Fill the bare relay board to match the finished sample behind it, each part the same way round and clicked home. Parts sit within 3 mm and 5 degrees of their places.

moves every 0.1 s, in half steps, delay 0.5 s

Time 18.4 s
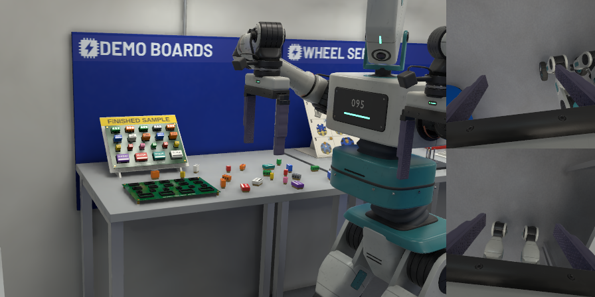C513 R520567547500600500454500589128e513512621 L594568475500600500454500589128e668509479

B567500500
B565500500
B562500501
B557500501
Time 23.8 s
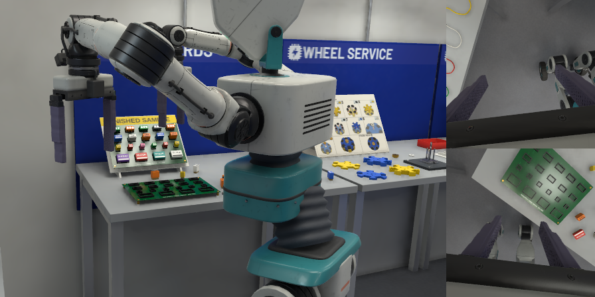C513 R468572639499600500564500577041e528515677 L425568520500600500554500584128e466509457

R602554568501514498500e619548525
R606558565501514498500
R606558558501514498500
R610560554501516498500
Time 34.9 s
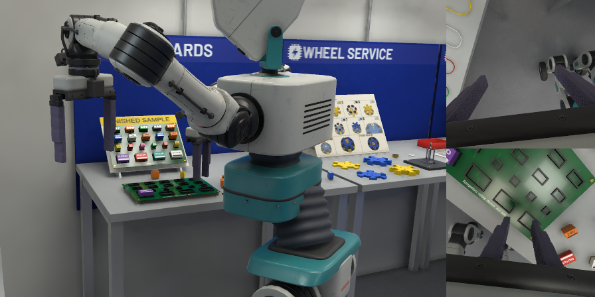C513 R491618657499600500564500577040e556536693 L425568520500600500554500584128e466509457

R556514526501538498500
R537520516501522498500
R520530510501512498500
R507542503
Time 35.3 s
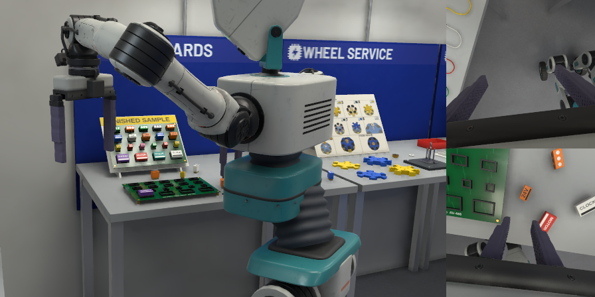C513 R516618668499600500596501528040e585541692 L425568520500600500554500584128e466509457

R502544501501500498500
R500532500
R500520500
hold
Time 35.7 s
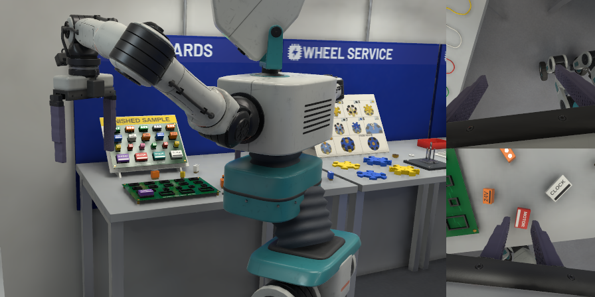C513 R522622671499600500599501513040e595545689 L425568520500600500554500584128e466509457

hold
hold
hold
R500500500500500500460
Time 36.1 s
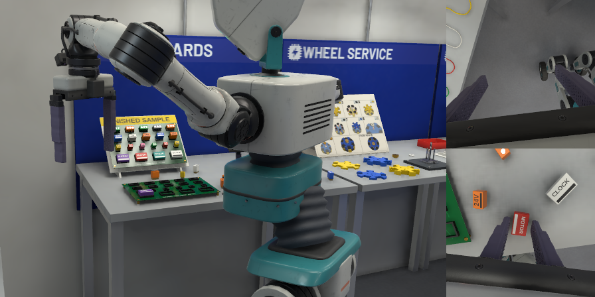C513 R523630671500600500599500513040e593546690 L425568520500600500554500584128e466509457

hold
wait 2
R500496500
R499478502
R498460499500498500500
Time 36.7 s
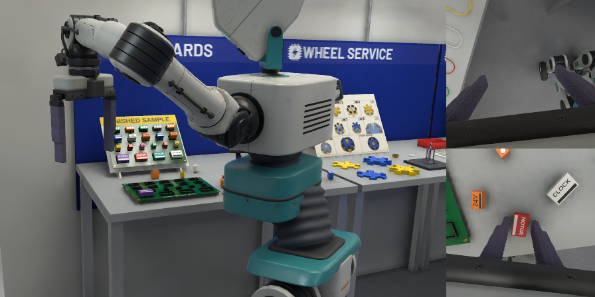C513 R523630671500600500599500513029e593546690 L425568520500600500554500584128e466509457

R489452496500492500500
R478452491500482500500e478482507
R462460483500468500500e452474513
R443470476500456500500e426472519
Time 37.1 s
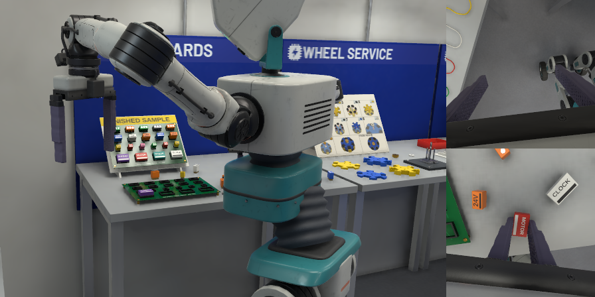C513 R523627671500600500599500513027e594545689 L425568520500600500554500584128e466509457

R428482470498442499500e409472518
R417492466498432499500e398472514
R411496463500428500500e392480507
R409498463499426502500e394484497
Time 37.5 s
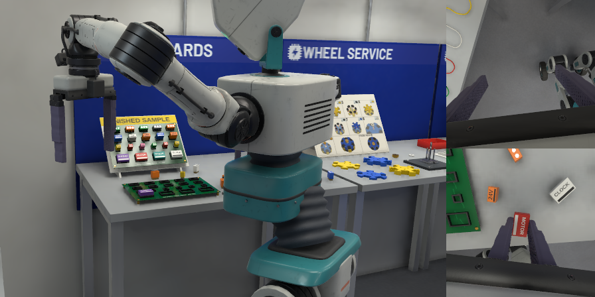C513 R516617668500600500595500531027e589542691 L425568520500600500554500584128e466509457

R409500463499426502500e399490491
R409500463499428502500e401492483
R408500460499428502500e402492475
R409500463499426502500
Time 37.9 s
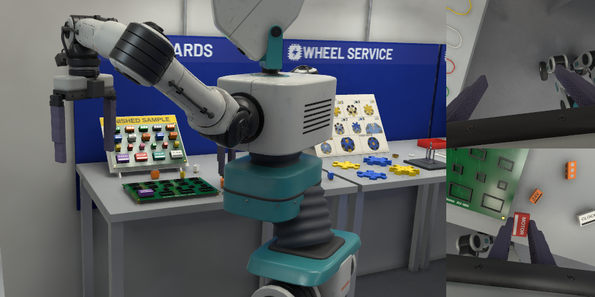C513 R500615662501600500572499569027e566536694 L425568520500600500554500584128e466509457

R413500464499426502500
R419502466499430502500
R432510471501440503500
R446522479501454503500
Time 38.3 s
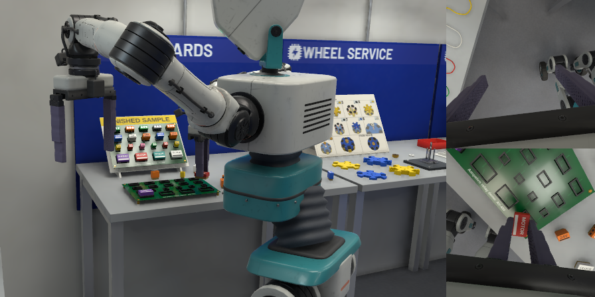C513 R480615653501600500525500597027e543534690 L425568520500600500554500584128e466509457

R464536488499470502500
R479544492499484502500e479518488
R493530497499492502500
R497510501
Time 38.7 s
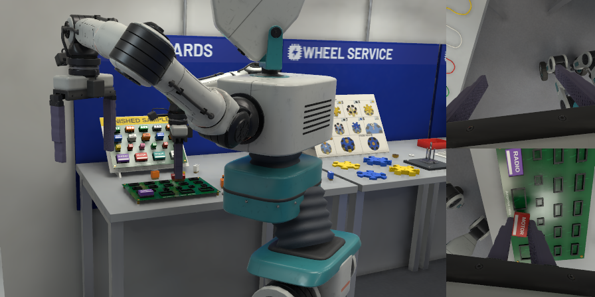C513 R461617645501600500469500595027e526536683 L425568519500600500554500584128e466509457

hold
hold
R502506501
R503512499
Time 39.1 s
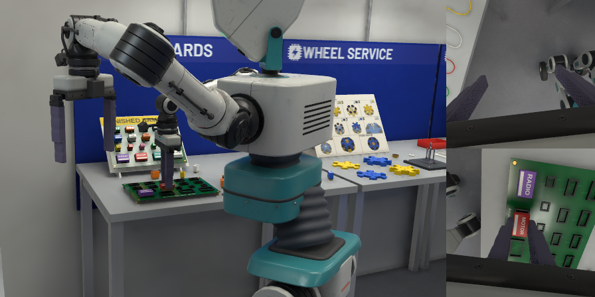C513 R457624644500600500458500591027e521540680 L425568520500600500554500584128e466510457

R503512497
R503508497
R502508501
R500508504
R503516503
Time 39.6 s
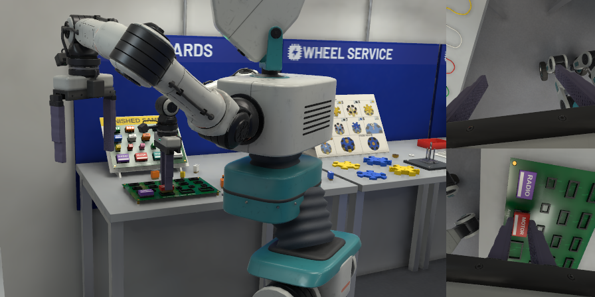C513 R457625644500600500458500591027e521541680 L425568520500600500554500584128e466510457

R504524501
R506528500
R506530500
R506522500
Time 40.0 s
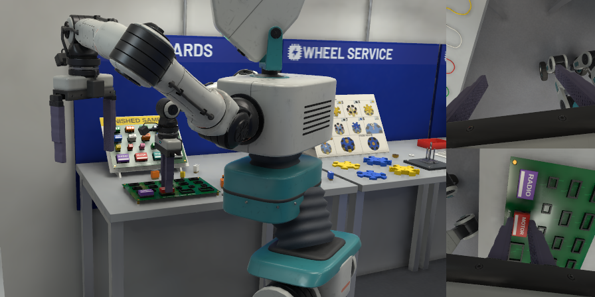C513 R457626644500600500458500591027e521541680 L425568520500600500554500584128e466510457

R504512501
R502502501
R500496500
R500494500
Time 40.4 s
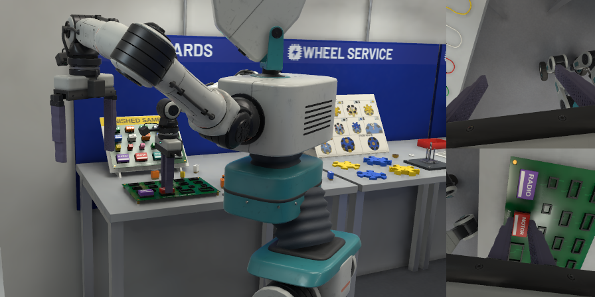C513 R457626644499600500458499591027e521542680 L426568519500600500554500584128e466510457

hold
hold
R500494500501502498513
hold
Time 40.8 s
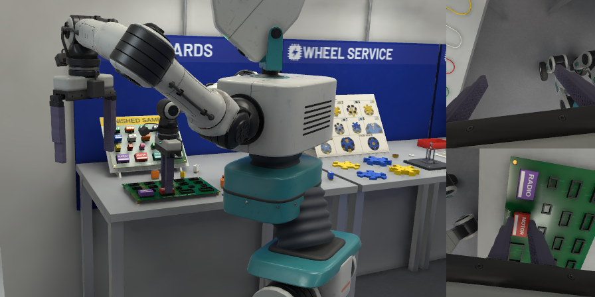C513 R457626644499600500458500591027e521542680 L425568520500600500554500584128e466510457

hold
hold
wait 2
R500490500
R500470500
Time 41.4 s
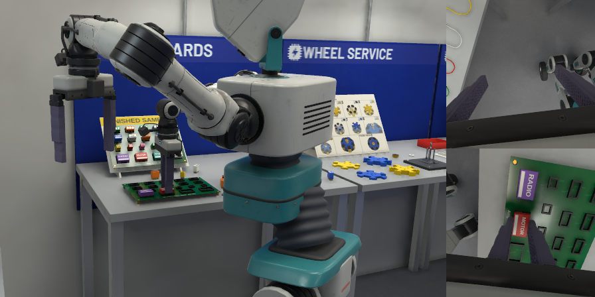C513 R457626644499600500458500591040e521542680 L425568520500600500554500584128e466510457

R506460507
R515468517
R530482533500498500500e536486523
R547494550e554490532
